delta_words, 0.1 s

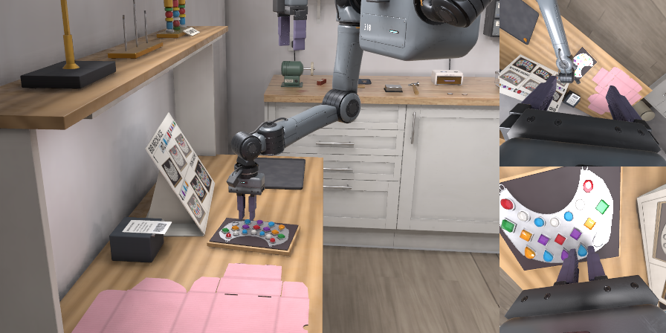R -14 660 1500, 0 100 -1, -97 0 25, 21. L 105 169 1472, 0 100 0, 30 0 -95, 94. Base. Camera 709, 0 32 95, 100 1 0

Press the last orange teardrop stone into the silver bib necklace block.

R right 1 up 14 away 25 cw 2 open 5 L right 0 B500500500
